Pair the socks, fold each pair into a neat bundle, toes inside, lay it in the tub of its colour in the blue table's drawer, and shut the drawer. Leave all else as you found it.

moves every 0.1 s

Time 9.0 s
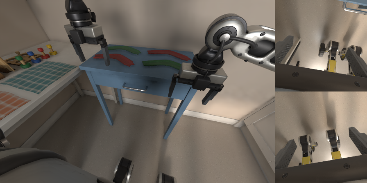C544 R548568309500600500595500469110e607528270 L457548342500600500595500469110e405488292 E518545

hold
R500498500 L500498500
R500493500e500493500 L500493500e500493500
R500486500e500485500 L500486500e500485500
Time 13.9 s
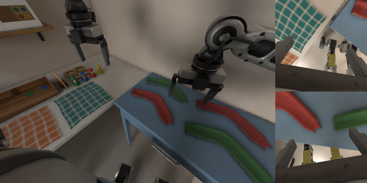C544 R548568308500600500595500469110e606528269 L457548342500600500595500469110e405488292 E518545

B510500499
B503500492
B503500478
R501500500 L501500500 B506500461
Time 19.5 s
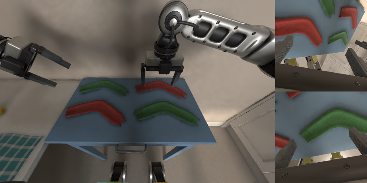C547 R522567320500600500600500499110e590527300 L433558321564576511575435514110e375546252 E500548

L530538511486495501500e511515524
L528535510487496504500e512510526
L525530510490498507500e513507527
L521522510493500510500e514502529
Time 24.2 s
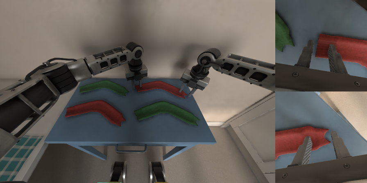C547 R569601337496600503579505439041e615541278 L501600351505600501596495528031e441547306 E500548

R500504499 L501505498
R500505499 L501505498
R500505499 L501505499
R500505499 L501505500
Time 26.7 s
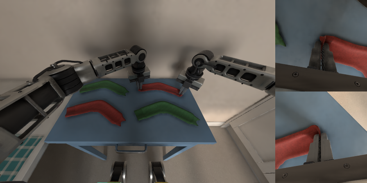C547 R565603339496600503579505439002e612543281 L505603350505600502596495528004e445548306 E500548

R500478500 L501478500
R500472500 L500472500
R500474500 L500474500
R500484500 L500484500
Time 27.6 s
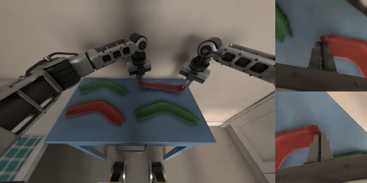C547 R565592339496600503579505439002e613539281 L505592351505600502596495528004e444543307 E500548

R488488495 L488489495
R478481490 L478482490
R469479486 L468479486e463493496
R460484484 L460484483e455494492
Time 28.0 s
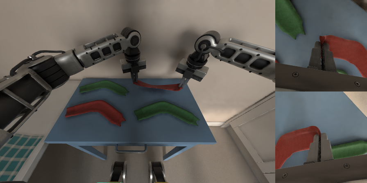C547 R556585336496600504579506439002e611537284 L496585347505600502596495528004e433541307 E500548

R455492482 L454492481499500500500
R453498481 L451498480
R452500481 L450501480
R451501481499499500500 L450502480499499500500
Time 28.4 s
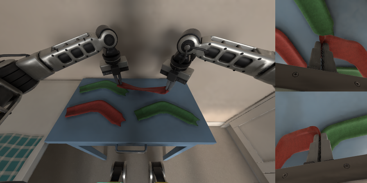C547 R536583328496600504579505439002e602537292 L476583338505600502596494528004e413542300 E500548

R451502481 L450502480
R451502481 L450502480
R451501481 L450502480
R451501481 L450502480e462494463
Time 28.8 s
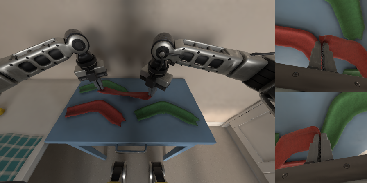C547 R515584320496600503580504440002e586538301 L454584330505600502596494529004e394543286 E500548

R451501481 L450502480e465491461
R451501481500499501500 L450502480
R452502481 L452502480
R457507481 L456507481500499500500
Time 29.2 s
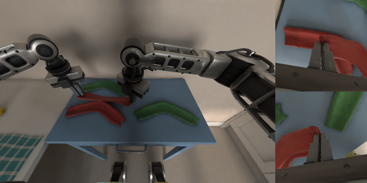C547 R494584311496600503580505440002e568539306 L433585321505600502596494529004e381539268 E500548

R464513481 L463513481
R473522482 L473521482
R482528483 L482527483
R489528486 L489528486
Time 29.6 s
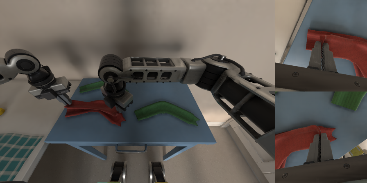C547 R482593304496600503580505440002e556543306 L420593314506600502595494529004e375537254 E500548

R494523489 L494524488
R497516493 L497516493
R500510496500500500515 L498510496500500500509
R503504496 L497504498
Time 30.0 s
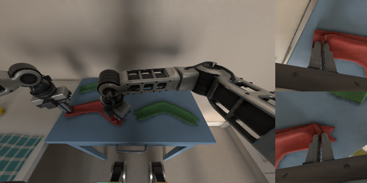C547 R480600300496600503580505440005e554547305 L418600310505600502595494529004e374537251 E500548

R506500495500500500518 L495500498500500500522
R508499495 L494499498
R507498496 L494498498
R505493498 L496493499
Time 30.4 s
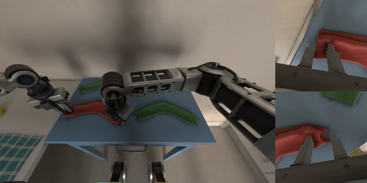C547 R483600298496600503580505440035e557547305 L416601309506600502595494529026e373536249 E500548

R502487501500500500506 L498486502500500500505
R501481510500499500500 L499481510500499500500
R502480521500498500500 L499480519
R502486535500497500500 L500486530500498500500
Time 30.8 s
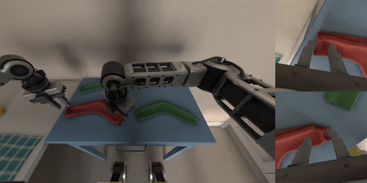C547 R484593302495600503581505441041e558543306 L415593313506600502595494530031e374536251 E500548

R501492545500497500500 L501492538500497501500
R501496550500497500500 L501496543500497501500e514508537
R501497550500497500500 L501497543500497500500
R501499548501497500500 L501499542500497500500
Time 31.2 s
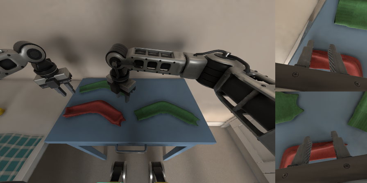C547 R484591323495600502583505445041e557540307 L416591331505600502594494534031e379539266 E500548

R501501545501497500500 L501502539500497500500
R500507537 L501507533
R500512527500499500500 L500512525501499501500
R500513517 L500513516
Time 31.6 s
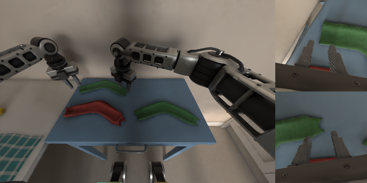C547 R485593339496600502585505448041e552539307 L416593345505600501593495537031e387542277 E500548

R500510510 L500510509
R500506504501500500500 L500505504
R500502501
hold
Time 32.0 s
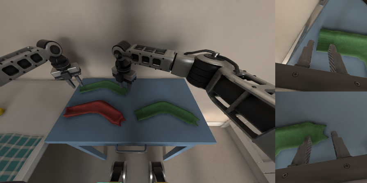C547 R485596342496600502585505448041e551540306 L416596347505600502593495537031e388543279 E500548

hold
R499507501 L501507500
R498514501 L502514501
R498517500 L502517501
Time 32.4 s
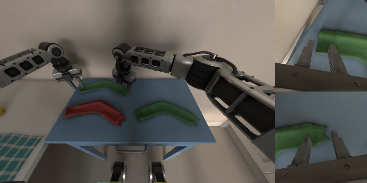C547 R484599342495600503585505448041e550542306 L416599348505600502593495537031e388545279 E500548

R499515500 L501515501
R500512500 L501512500
R500508501500500500486 L501508500500500500490
R498504502 L502503501
